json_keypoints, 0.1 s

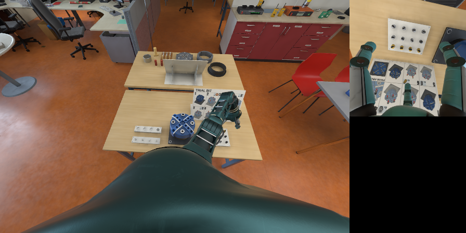R 459 -397 237, 0 0 -100, 50 87 0, 148, tips 0 -84 153, 72 42 153, -72 42 153. Camera 98 -7 960, 53 -5 -85, -9 -100 0
{"arm": {"points": [459.8, -397.7, 357.2, 417.5, -470.1, 237.2, 501.4, -324.8, 237.2], "thumb": [0.0, -83.8, 152.9], "index": [72.3, 41.7, 152.9], "middle": [-72.2, 41.7, 152.9]}}

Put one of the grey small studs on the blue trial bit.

{"arm": {"points": [459.9, -397.8, 338.1, 417.5, -470.2, 218.1, 501.5, -325.0, 218.1], "thumb": [0.0, -83.0, 153.0], "index": [72.0, 42.1, 153.0], "middle": [-71.9, 42.0, 152.9]}}
